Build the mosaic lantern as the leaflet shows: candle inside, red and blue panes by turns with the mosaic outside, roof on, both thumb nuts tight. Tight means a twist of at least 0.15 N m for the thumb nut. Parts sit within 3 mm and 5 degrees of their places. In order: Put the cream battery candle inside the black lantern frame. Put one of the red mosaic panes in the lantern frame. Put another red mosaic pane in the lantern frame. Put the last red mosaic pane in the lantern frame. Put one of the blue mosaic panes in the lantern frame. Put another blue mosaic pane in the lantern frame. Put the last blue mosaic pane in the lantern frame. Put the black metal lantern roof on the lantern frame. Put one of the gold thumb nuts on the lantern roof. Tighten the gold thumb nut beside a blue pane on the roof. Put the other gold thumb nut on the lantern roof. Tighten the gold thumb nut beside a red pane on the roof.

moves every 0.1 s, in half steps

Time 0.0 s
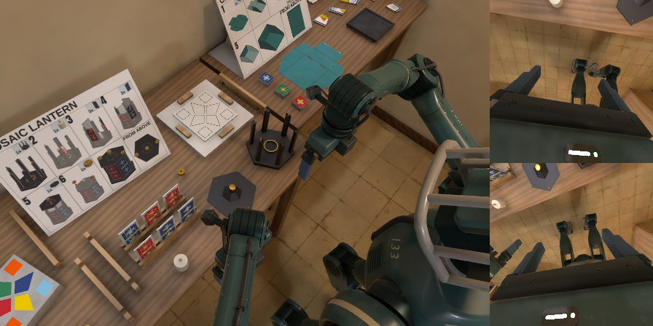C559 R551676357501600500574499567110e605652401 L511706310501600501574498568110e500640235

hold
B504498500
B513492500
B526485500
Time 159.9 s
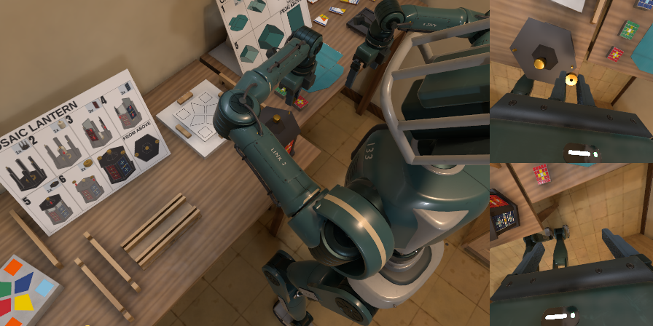C559 R598704450501600500575499567110e673659454 L549710432501600502561498579021e503650368

L506534501500498500500
L500520500
hold
hold
hold
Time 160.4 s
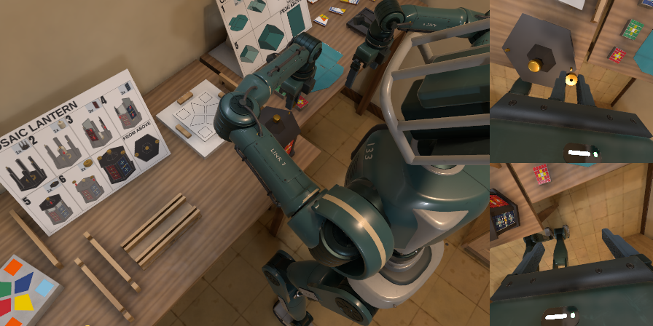C559 R598704450501600500574499567110e673659454 L549714432501600501561498579021e504653369

L498504500
L498508502
L498512500
L500514498
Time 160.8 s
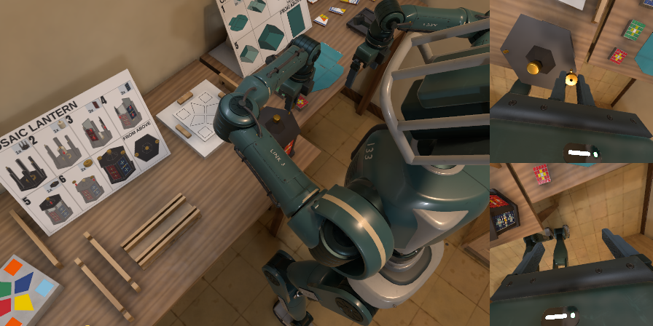C559 R598704450501600500575499567110e673659454 L548716432501600501561498579021e504654369

L500516498e500502500
L500518500e500502500
L500518500
L500516500
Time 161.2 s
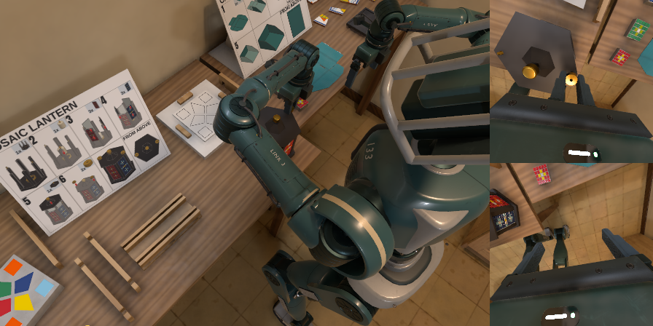C559 R598704450501600500575499567110e673659454 L548720432501600501561498579021e504655369

L502512500
L502506500
hold
L500500500
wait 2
L500500500
L498502500
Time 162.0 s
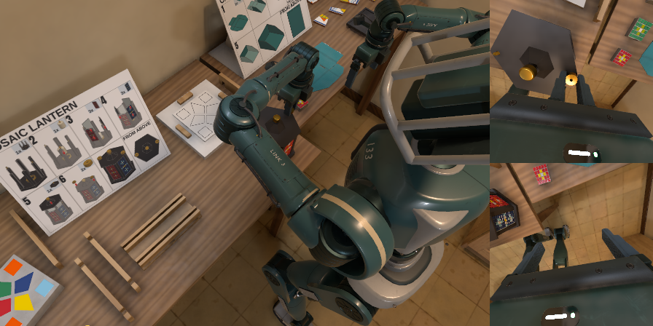C559 R598704450501600500575499567110e673659454 L549721432501600501561498579021e504656370

L498504500
L500504500
L500504500
hold
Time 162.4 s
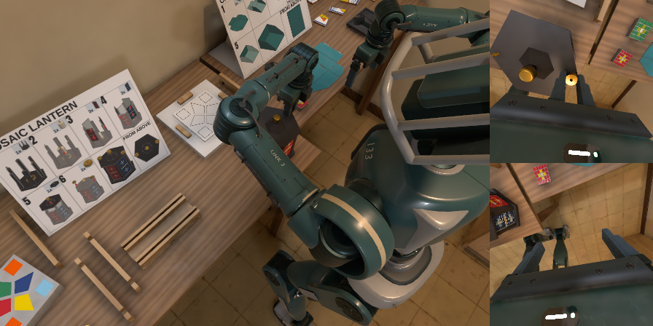C559 R598704450501600500575499567110e673659454 L549722432501600501561498579021e504657370

L500504500
L500504500
L500504500
L500500500
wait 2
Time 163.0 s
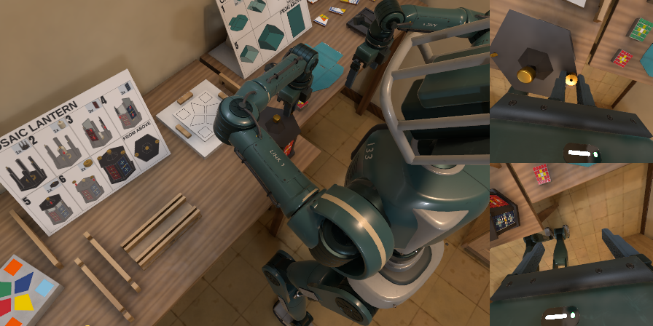C559 R598704450501600500575499567110e673659454 L549723432501600502561498579021e504657370

hold
hold
hold
L498500500500500500504
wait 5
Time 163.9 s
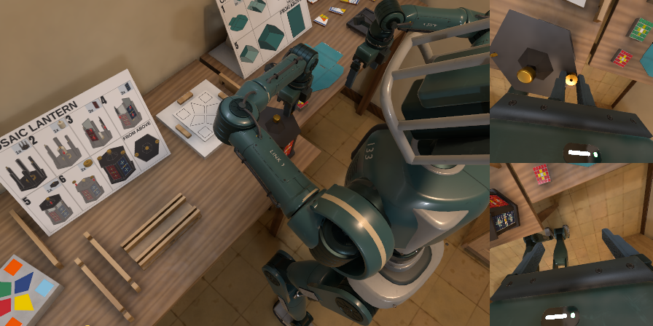C559 R598704450501600500575499567110e673659454 L549723432501600502561498579021e503657370

L498500500500504500500
L498500500500518500500
L498500500500528500500
L498500500500530500500
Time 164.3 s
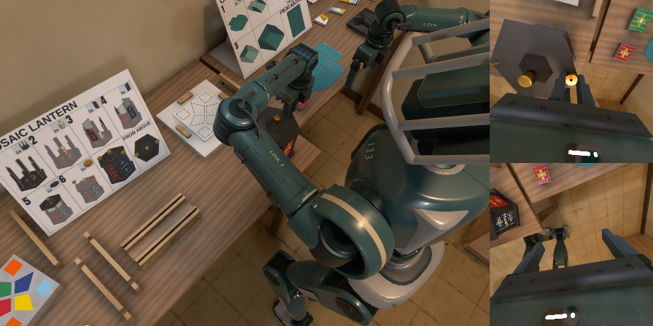C559 R598704450501600500575499567110e673659454 L549723431501600502572498569021e503657370

L498500500500530500500
L498500500500530500500
L498500500500532500500
L498500500500532500500
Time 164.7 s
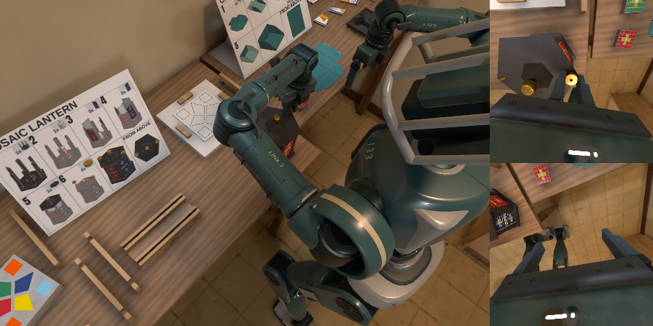C559 R598704450501600500575499567110e673659454 L549723431502600501586498551021e503658370

L498500500500530500500
L498500500498530500500
L498500500498530500500
L498500500500530500500
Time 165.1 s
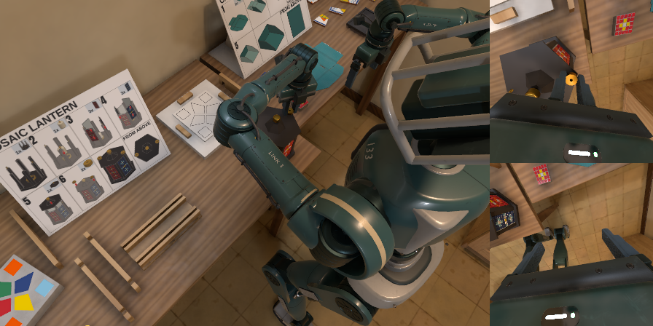C559 R598704450501600500575499567110e673659454 L549723430502600500595498530021e503659370

L498500500500532500500
L498500500500532500500
L498500500500530500500
L498500500500530500500
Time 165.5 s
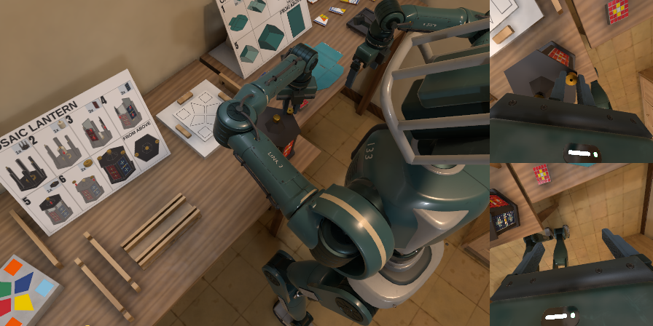C559 R598704450501600500575499567110e673659454 L549723430502600500600498507021e503660370

L498500500500532500500
L498500500500532500500
L498500500500524500500
L498500500500512500500
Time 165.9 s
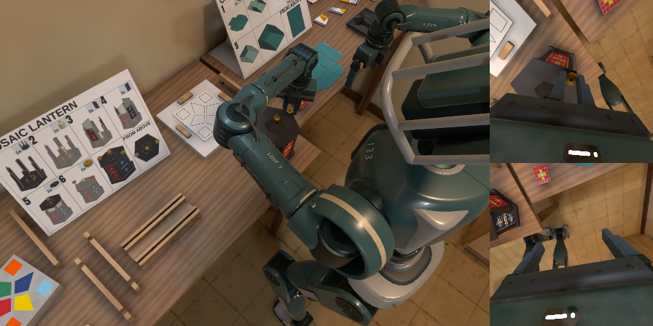C559 R598704450501600500575499567110e673659454 L549723429502600500599498488021e503660370

hold
hold
L498500500500516500500
L498500500500546500500
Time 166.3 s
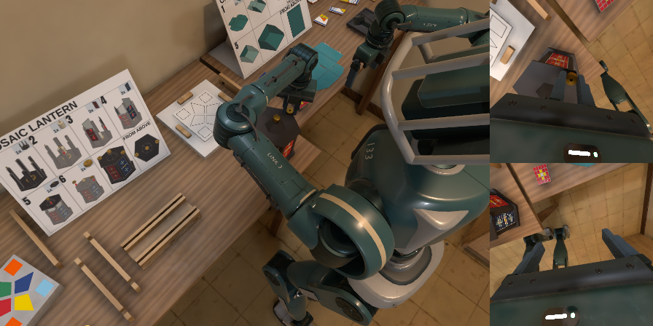C559 R598704450501600500575499567110e673659454 L549723429502600499597498477021e503661370

L498500500500568500500
L498500500500578500500
L498500500500578500500
L498500500500578500500
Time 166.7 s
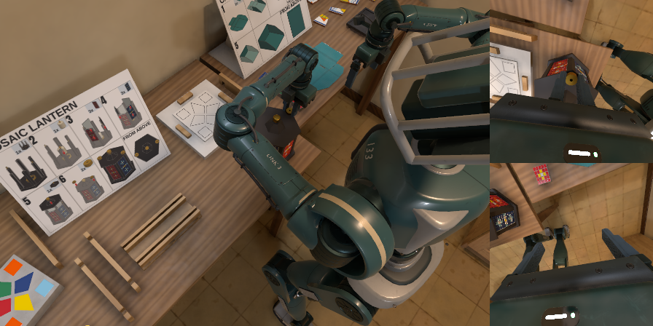C559 R598704450501600500575499567110e673659454 L548723428502600498569498428021e503662370

L498500500500580500500
L498500500500580500500
L498500500500578500500
L498500500500578500500
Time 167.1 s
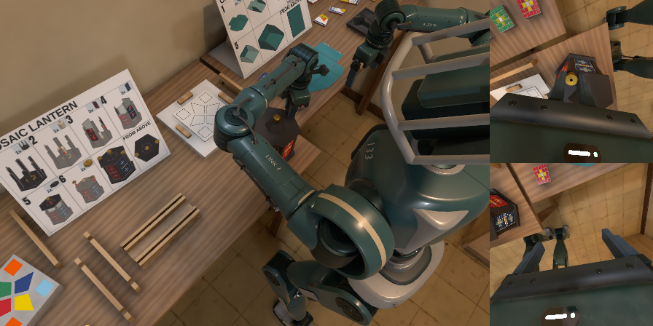C559 R598704450501600500575499567110e673659454 L547723428501600498516498401021e503664369

L498500500500580500500
L498500500500578500500
L498500500500578500500
L498500500500580500500
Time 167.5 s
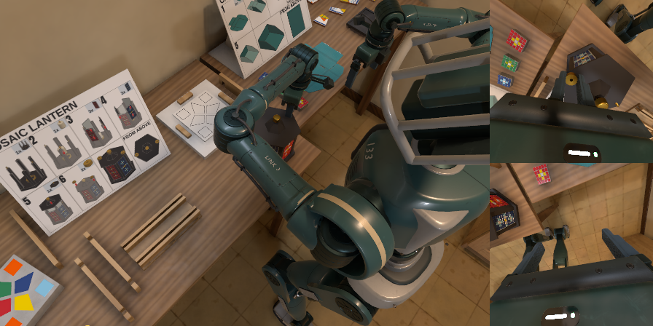C559 R598704450501600500575499567110e673659454 L545723428499600498458498409021e503665369

L498500500500580500500
L498500500500578500500
L498500500500576500500
L498500500500576500500
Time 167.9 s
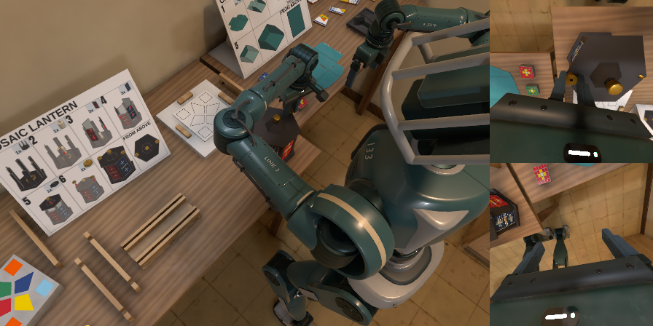C559 R598704450501600500575499567110e673659454 L544723429498600499414498449021e502666369

L498500500500578500500
L498500500500578500500
L498500500500578500500
L498500500500562500500
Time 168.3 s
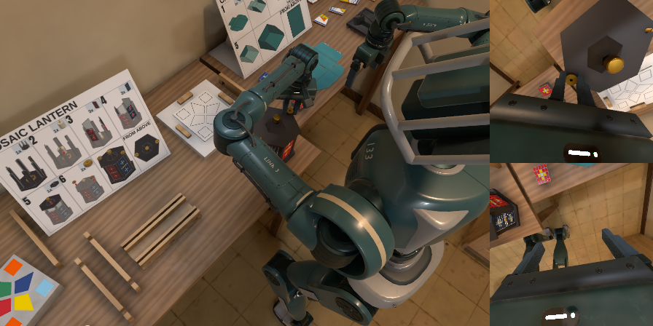C559 R598704450501600500575499567110e673659454 L544723431498600500400498505021e502666369

L498500500500532500500
hold
hold
L500500500500500500515
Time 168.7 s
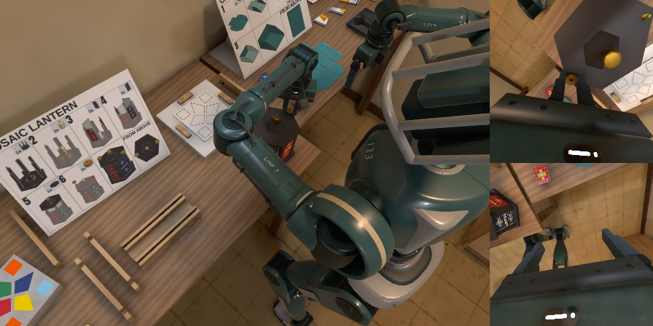C559 R598704450501600500575499567110e673659454 L544723431498600500401498514022e502667369

L500500500500500500512
hold
hold
hold
L500500500500478500500
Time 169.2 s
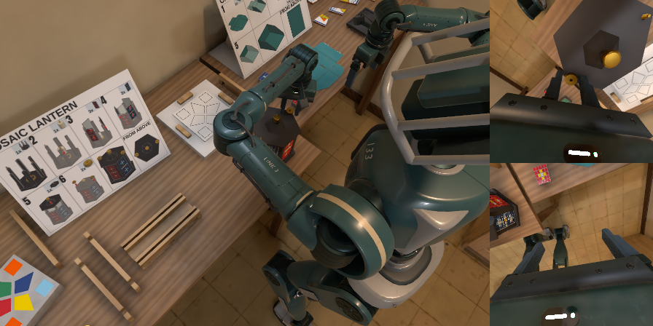C559 R598704450501600500575499567110e673659454 L544723431498600500401498512033e502667369

L500500500500430500500
L502500500500396500500
L500500502500384500500
L500500502500382500500
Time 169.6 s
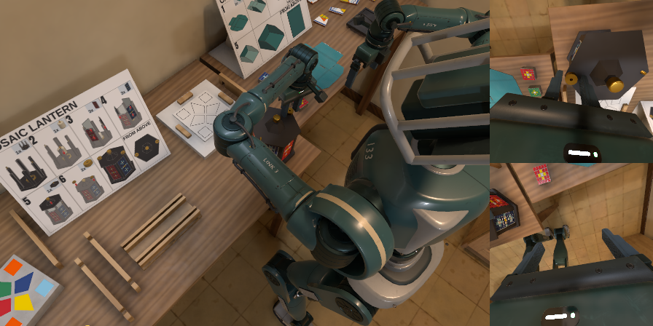C559 R598704450501600500575499567110e673659454 L544723429498600499421498438033e503668369

L500500500500382500500
L500500500500384500500
L500500500500384500500
L500500500500382500500
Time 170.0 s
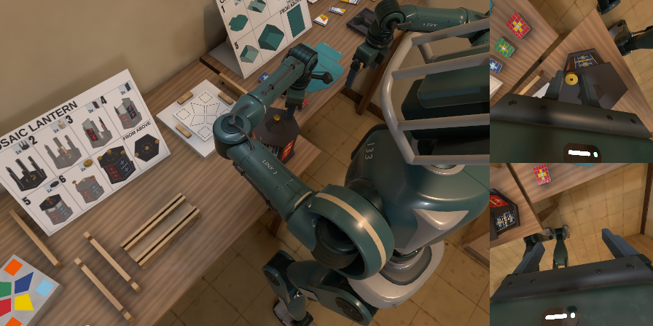C559 R598704450501600500575499567110e673659454 L546723428500600498499498400033e503670369

L500500500500382500500
L500500500500384500500
L500502500500384500500
L502500500500384500500
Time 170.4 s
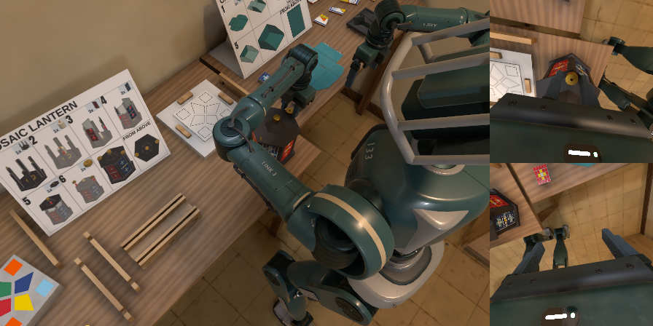C559 R598704450501600500575499567110e673659454 L548723428501600499577498436033e503673369

L502500498500382500500
L500500500500404500500
L500500500500452500500
L500500500
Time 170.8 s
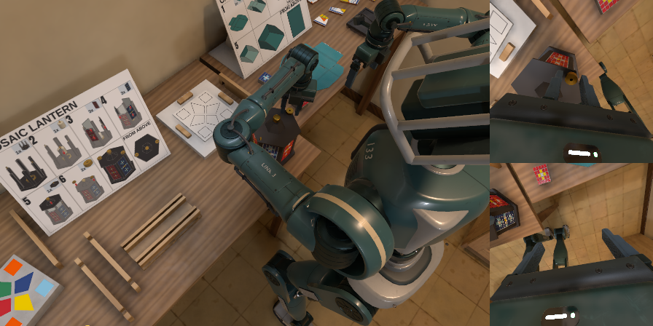C559 R598704450501600500575499567110e673659454 L549723429502600500599498487033e503675369

hold
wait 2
L500500500500500500494
hold
hold
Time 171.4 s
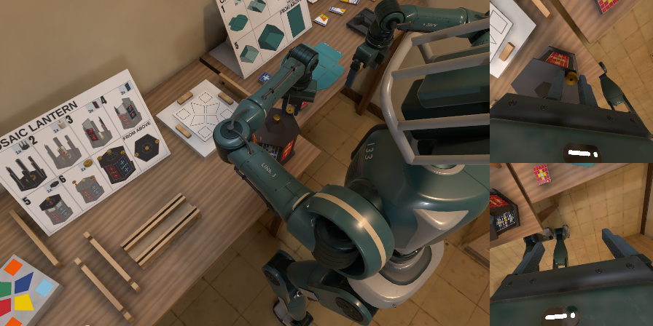C559 R598704450501600500575499567110e673659454 L549723429502600500599498487027e503675369

L500500500500500500494
hold
L500500500500500500494
hold
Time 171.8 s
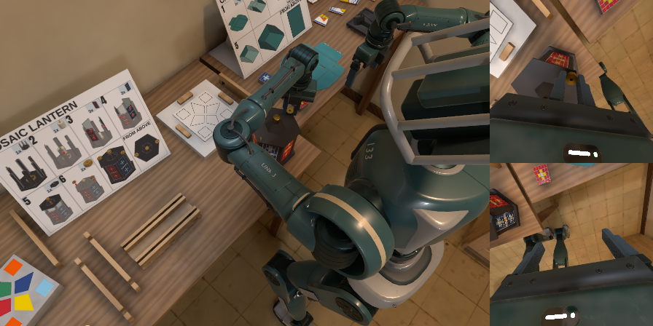C559 R598704450501600500575499567110e673659454 L549723429502600500599498487021e503675369

hold
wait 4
L500500500500514500500
L500500500500544500500
L500500500500566500500
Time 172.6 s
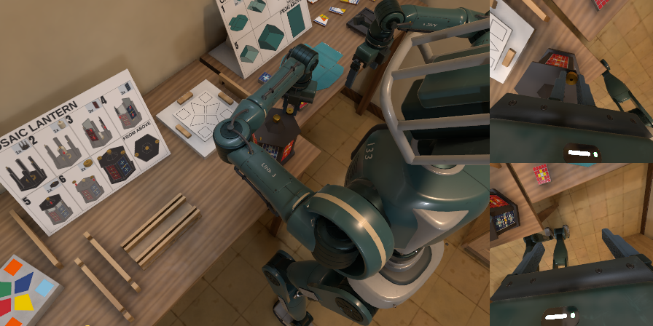C559 R598704450501600500575499567110e673659454 L549723429502600500596498471021e503675369

L500500500500572500500
L500500500500572500500
L500500500500572500500
L500500500500572500500
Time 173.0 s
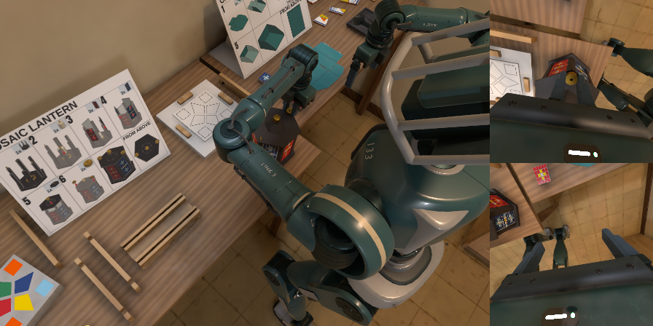C559 R598704450501600500575499567110e673659454 L548723428501600499572498430021e503674369

L500500500500572500500
L500500500500572500500
L500500500500572500500
L500500500500572500500
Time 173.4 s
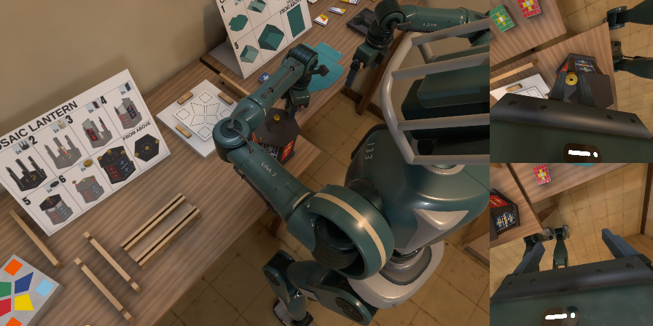C559 R598704450501600500575499567110e673659454 L546723428501600498517498401021e503673369

L500500500500572500500
L500500500500572500500
L500500500500574502500
L500500500500574502500
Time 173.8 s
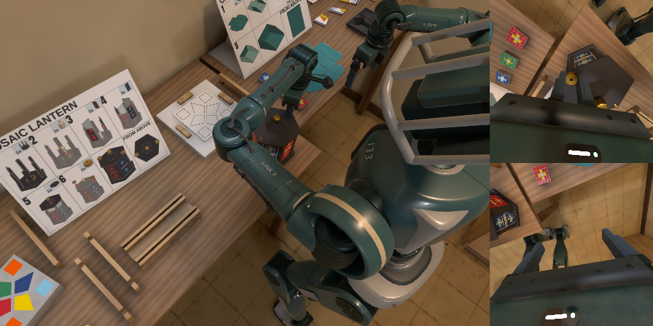C559 R598704450501600500575499567110e673659454 L545723428499600498462498408021e503673369

L500500500500558500500
L500500500500528500500
hold
hold
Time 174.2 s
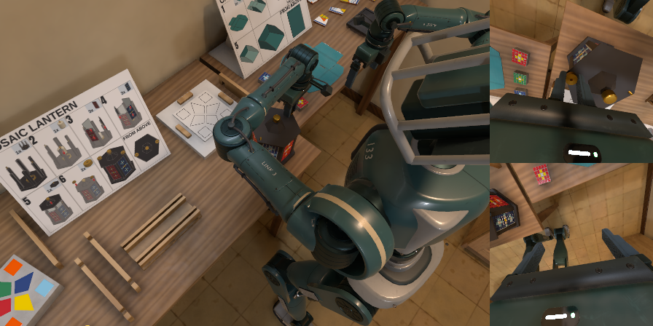C559 R598704450501600500575499567110e673659454 L545723429499600499439498421021e503673369

L500500500500500500514e504526499
L500500500500500500512e504526499
Le502508500
hold
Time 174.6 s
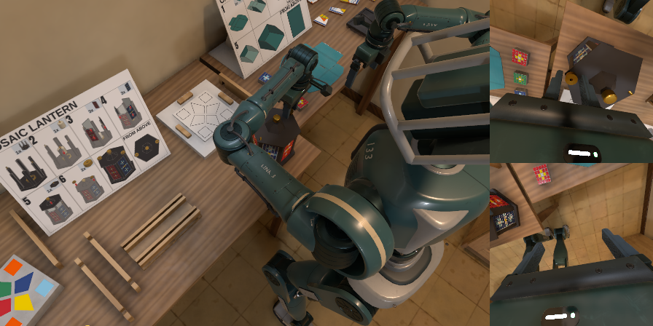C559 R598704450501600500574499567110e673659454 L545723429499600499439498421033e503676369

hold
hold
L500500500500500500494
hold
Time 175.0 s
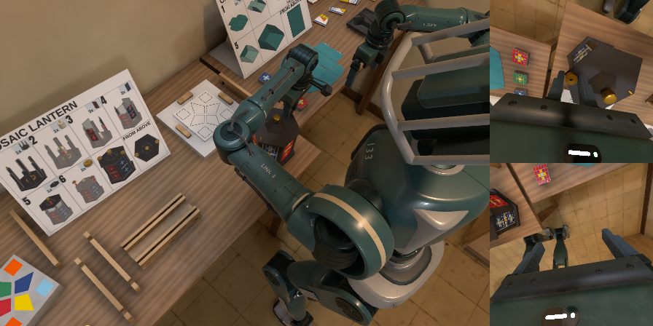C559 R598704450501600500575499567110e673659454 L545723429499600499439498421027e503676369

L500500500500500500494
hold
L500500500500500500494
hold
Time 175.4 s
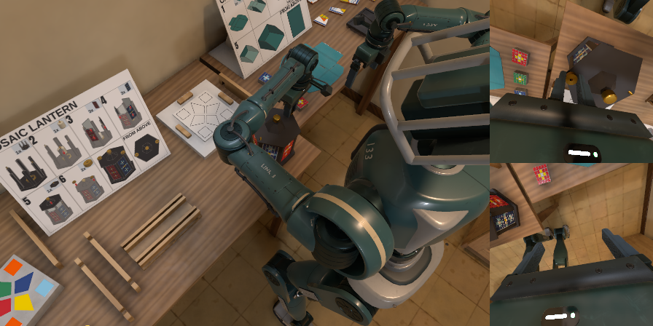C559 R598704450501600500575499567110e673659454 L545723429499600499439498421021e503676369

hold
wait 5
L500500500500506500500
L500500500500518500500
L500500500500528500500
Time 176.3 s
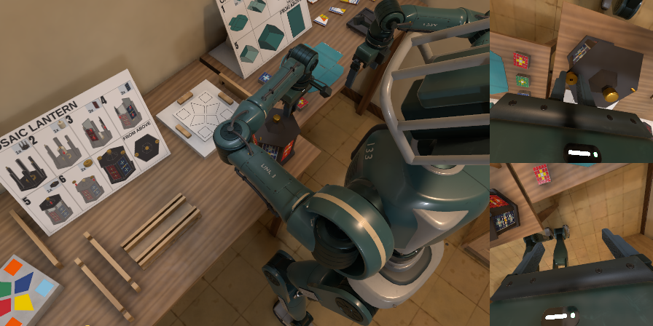C559 R598704450501600500575499567110e673659454 L544723429498600499432498427021e503676369

L500500500500530500500
L500500500500530500500
L500500500500530500500
L500500500500530500500
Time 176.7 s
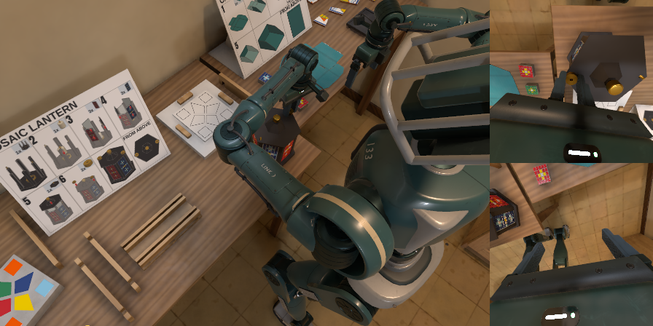C559 R598704450501600500575499567110e673659454 L544723429498600499417498445021e503675369

L500500500500530500500
L500500500500530500500
L500500500500530500500
L500500500500530500500
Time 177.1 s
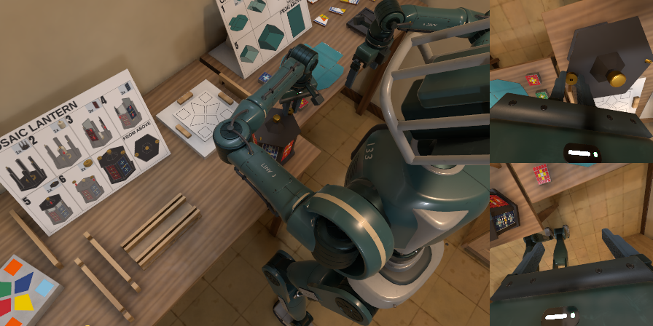C559 R598704450501600500575499567110e673659454 L544723430498600500406498465021e503675369

L500500500500530500500
L500500500500530500500
L500500500500530500500
L500500500500530500500
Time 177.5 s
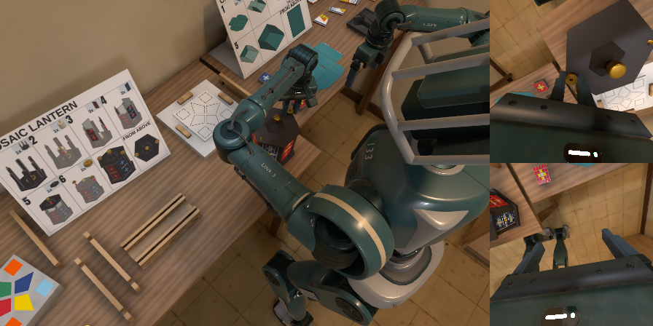C559 R598704450501600500575499567110e673659454 L544723431498600500401498488021e503675369

L500500500500528500500
L500500500500528500500
L500500500500530500500
L500500500500524500500
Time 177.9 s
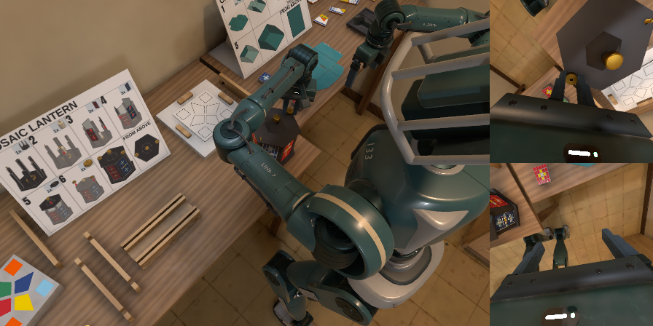C559 R598704450501600500575499567110e673659454 L544723431498600501401498510021e503674369

L500500500500512500500
hold
hold
L500500500500500500515
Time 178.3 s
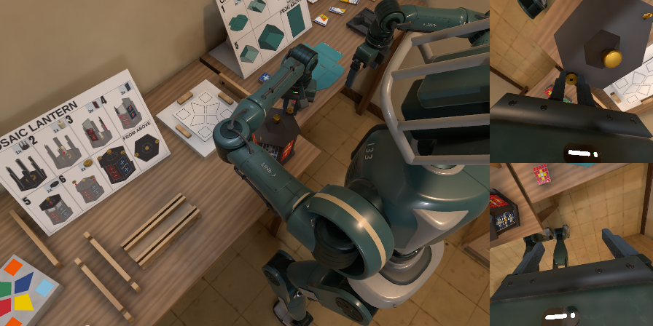C559 R598704450501600500575499567110e673659454 L544723431498600501401498513022e503674369

L500500500500500500512
hold
hold
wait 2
L500500500500478500500
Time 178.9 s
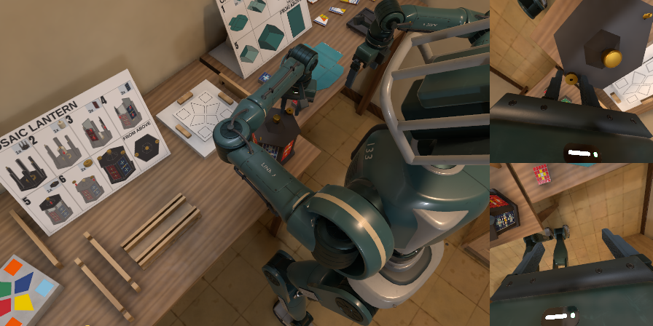C559 R598704450501600500575499567110e673659454 L544723431498600501401498511033e503674369

L500500500500430500500
L500500500500396500500
L500500500500386500500
L500500500500384500500
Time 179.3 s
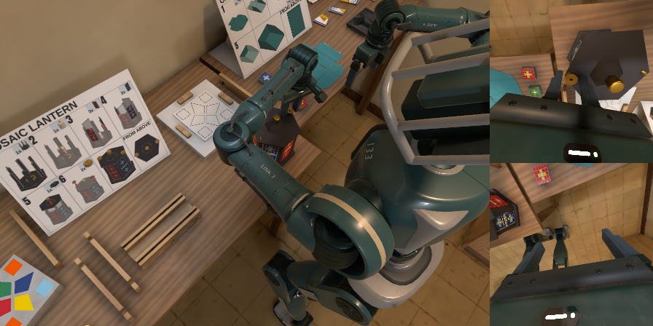C559 R598704450501600500575499567110e673659454 L544723429498600499421498439033e503677369

L502500500500382500500
L502502500500382500500
L500500500500382500500
L498500500500384500500
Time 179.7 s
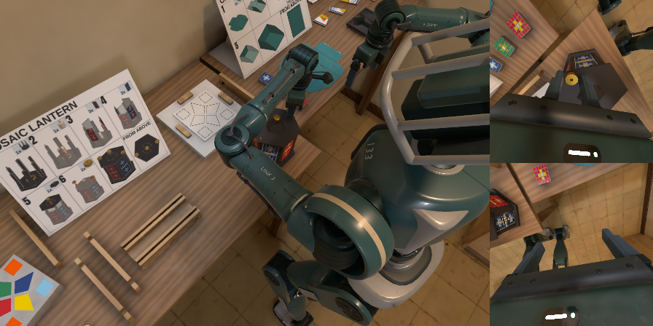C559 R598704450501600500575499567110e673659454 L546723428500600498499498400033e505680369

L500500500500384500500
L500500500500382500500
L500500498500384500500
L498500498500384500500
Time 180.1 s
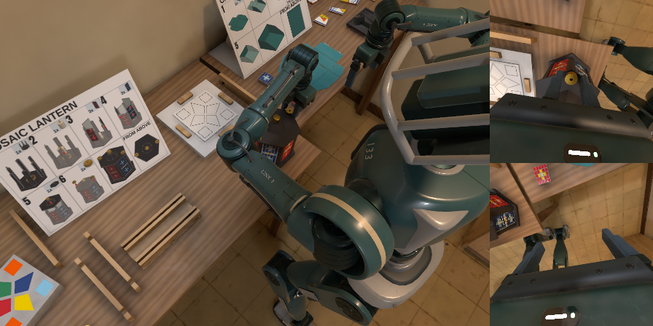C559 R598704450501600500575499567110e673659454 L548723428501600499570498429033e506684369

L500500500500384500500
L502500502500406500500
L500502500500452500500
L498500500500486500500
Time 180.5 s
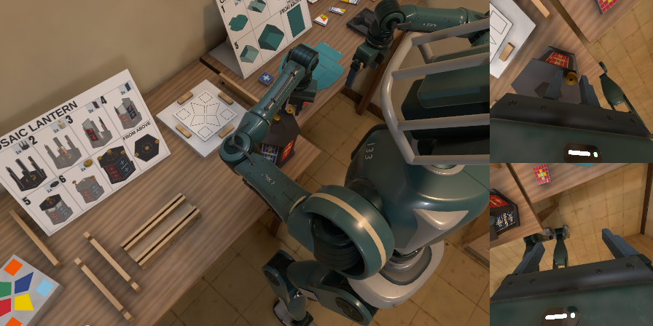C559 R598704450501600500575499567110e673659454 L549723429502600500599498487033e508688369

hold
hold
hold
L500500500500502500494
hold
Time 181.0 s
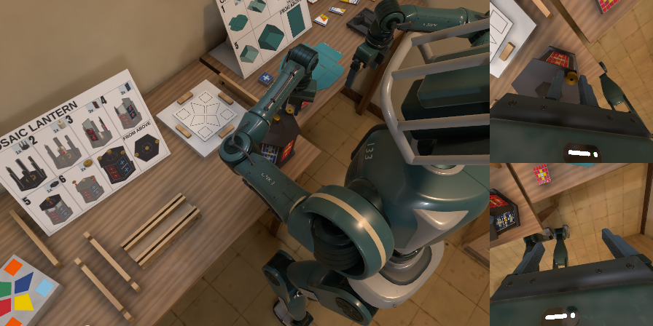C559 R598704450501600500575499567110e673659454 L549723429502600500599498487029e508688369

L500500500500500500494
hold
L500500500500500500494
hold
